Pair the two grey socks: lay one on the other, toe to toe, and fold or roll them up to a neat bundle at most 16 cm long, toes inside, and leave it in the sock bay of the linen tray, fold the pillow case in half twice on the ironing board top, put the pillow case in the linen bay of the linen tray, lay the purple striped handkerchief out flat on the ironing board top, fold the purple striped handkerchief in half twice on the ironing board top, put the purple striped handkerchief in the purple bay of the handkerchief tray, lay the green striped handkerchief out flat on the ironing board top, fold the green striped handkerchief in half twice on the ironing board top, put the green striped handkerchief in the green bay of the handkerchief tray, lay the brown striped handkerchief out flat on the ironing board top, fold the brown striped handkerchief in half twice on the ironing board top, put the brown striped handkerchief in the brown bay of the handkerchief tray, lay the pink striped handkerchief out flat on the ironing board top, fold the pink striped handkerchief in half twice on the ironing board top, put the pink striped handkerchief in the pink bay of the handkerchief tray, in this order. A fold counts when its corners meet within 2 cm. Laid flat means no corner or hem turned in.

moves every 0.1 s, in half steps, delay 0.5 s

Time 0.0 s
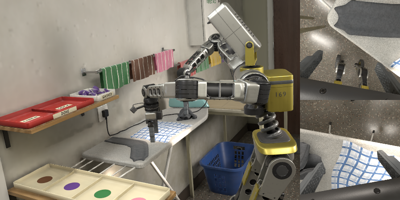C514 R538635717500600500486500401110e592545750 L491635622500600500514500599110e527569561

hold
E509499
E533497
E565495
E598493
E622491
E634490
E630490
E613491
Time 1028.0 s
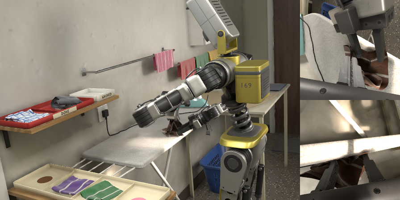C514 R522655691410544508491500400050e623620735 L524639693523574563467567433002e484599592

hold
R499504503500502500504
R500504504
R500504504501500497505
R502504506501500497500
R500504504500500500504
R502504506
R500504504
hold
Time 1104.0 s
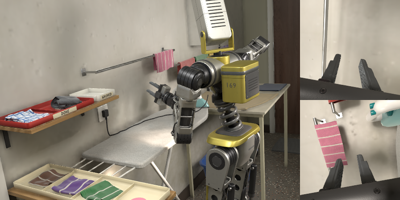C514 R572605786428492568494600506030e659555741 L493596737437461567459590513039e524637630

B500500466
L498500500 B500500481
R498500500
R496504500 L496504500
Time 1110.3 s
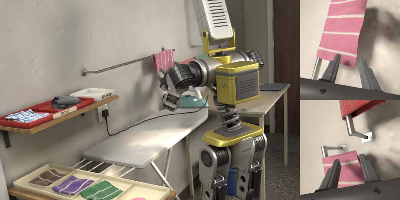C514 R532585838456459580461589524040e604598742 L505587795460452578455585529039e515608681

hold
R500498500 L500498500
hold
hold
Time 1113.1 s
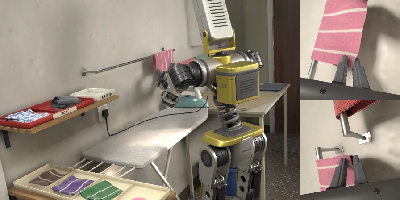C514 R529585841456459580461589524014e598594742 L502586797460453579455585528016e515605683

hold
R500500500500500500496 L500500500500500500496
R497500501501502498493 L500500500500500500494
R497498501 L499500502
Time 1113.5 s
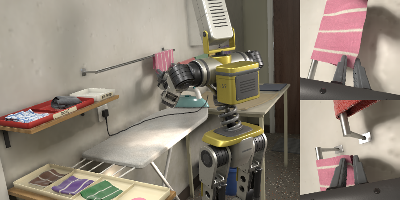C514 R529585841456459580461589524014e598594742 L502586797460453579455585528014e515605683

R497498501500500500504
hold
R500500500
hold
hold
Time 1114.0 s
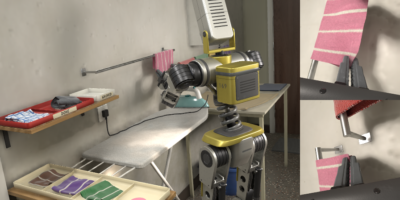C514 R529585841456459580462589525004e598594742 L502586797460453579455585528006e515605683

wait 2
R500500500500500500493 L499502502500500500495
R501500498
R501500498500498500500 L500502500502500501500
L498502499
hold
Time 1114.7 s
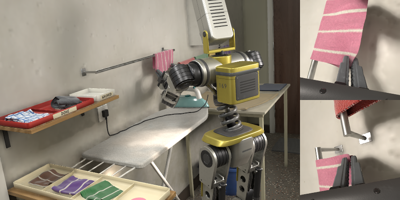C514 R529585841456459580462589525007e598594742 L502586797460453579455585528006e515605683

hold
hold
hold
hold
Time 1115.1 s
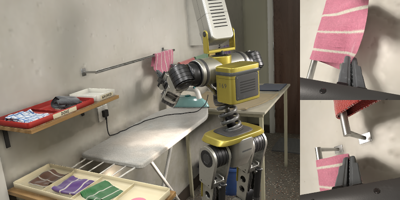C514 R529585841455459580462589524002e598594742 L502586798460452579455585529002e516604683

hold
hold
hold
hold
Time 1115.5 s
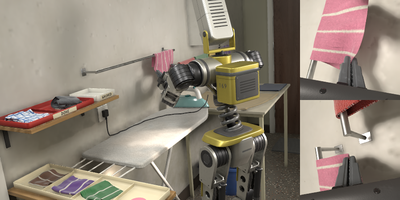C514 R529585841455459580462589524002e598594742 L502586798460452579455585529002e516604683

hold
hold
R506498496496500498500 L508492497498500495500
R512494492495502496500 L516484492495500491500
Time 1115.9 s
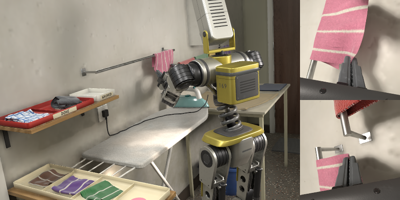C514 R529585841455459580462589524002e598594742 L502586798460452579455585529002e516604683

R521486487496502494500 L521478487493500491500
R525482482497500492500 L521474480492500488500
R526480478495500491500 L523472475493500486500e512530481
R528476475494502489500 L526474474491502485500e507524483
R527474472494504489500 L522478472491504485500e504520484
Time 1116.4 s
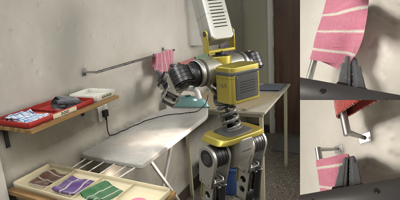C514 R530584840455461581463590523002e603597743 L503585797459455579457586527002e516607682

R526476469494504489500 L518480471491504485500e500516485
R524482467494504489500 L517482470490504487500e494512489
R523486464494504489500 L517482470490504487500e488506493
R523486464492504488500 L515484469491504485500e485504494
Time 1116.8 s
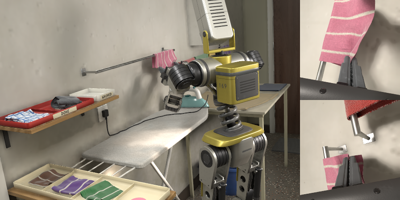C514 R535581836454467582468593519002e614604741 L508579793456464582466591522002e519613678

R523484466492504488500 L513484469491504485500
R523484466492504488500 L515486469492504488500
R523486464491506490500 L514488471491506490500
R522488462491506490500 L514486471491506490500
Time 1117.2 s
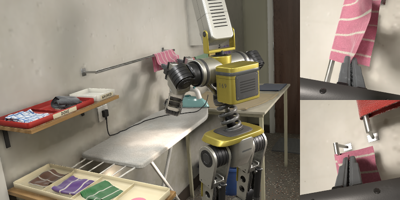C514 R541576829454475585477596516002e626603742 L512575786455475586477596516002e517616675

R521488463491506490500 L512486470491506490500
R523488464491506490500 L512488470491506490500
R521490463491506490500 L510490470492506488500
R520494463492506488500 L510490470494506489500
